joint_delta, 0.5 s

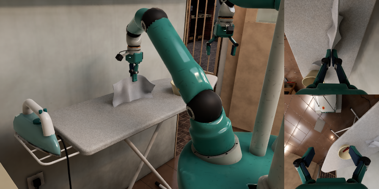R joints -43 36 70 -15 88 45, 435 58 1139, 0 0 -100, 0 100 0, 96. L joints 21 29 74 -20 70 -60, 509 442 996, 0 0 -100, 71 71 0, 2. Torso joints 541. Camera -657 382 1386, 93 1 -38, 2 -100 2

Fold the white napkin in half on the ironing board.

L467404680485434564503
